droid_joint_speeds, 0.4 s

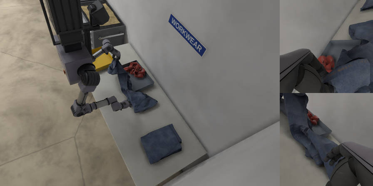R joints -27 1 112 21 -41 -27, 339 -232 904, 16 5 -99, 94 30 17, 73, tips 15 3 124, 24 91 126, 5 91 126, -15 91 122, -36 86 110. L joints 3 5 119 21 -88 -23, 460 236 1060, 0 0 -100, -87 50 0, 3, tips 14 -31 125, 21 -48 125, 5 -49 127, -11 -47 122, -28 -48 109. Torso joints 655. Base. Camera -161 -956 2415, 39 43 -81, 86 -48 16

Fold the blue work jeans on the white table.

[0.00, 0.00, 0.00, 0.00, 0.00, 0.00, 0.24, 0.000, 0.000, 0.000, 0.000, 0.000, 0.000, 0.000, 0.000, 0.000, 0.000, 0.000, 0.000, 0.000, 0.000, 0.000, 0.02, -0.18, -0.01, -0.15, -0.04, -0.08, 1.00, 0.000, 0.000, 0.000, 0.000, 0.000, 0.000, 0.000, 0.000, 0.000, 0.000, 0.000, 0.000, 0.000, 0.000, 0.000, 0.000, 0.000, 0.043, 0.000]
